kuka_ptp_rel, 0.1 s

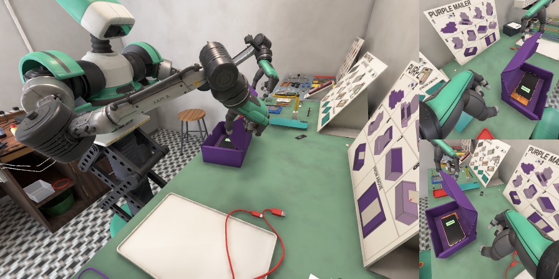R joints 84 37 -56 70 96 -80 2, 598 -132 171, -35 29 -89, 80 59 -11, 29, tips 15 16 124, 15 77 125, 6 44 74, -10 40 66, -21 40 59. L joints 70 28 -23 68 73 -98 -3, 597 186 171, -35 -31 -88, -81 57 12, 28, tips 15 -17 124, 15 -77 126, 6 -43 74, -10 -40 66, -22 -40 59. Torso joints 230. Base. Camera 696 -570 395, -35 80 -49, 93 36 -8

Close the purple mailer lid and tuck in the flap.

R: PTP_REL {A1 1.82, A2 -2.65, A3 -0.68, A4 -4.26, A5 -0.34, A6 -2.62, A7 -4.43}
L: PTP_REL {A1 2.14, A2 -0.99, A3 -1.54, A4 -2.61, A5 -0.68, A6 -1.11, A7 -3.55}
L: GRIP(28.4)
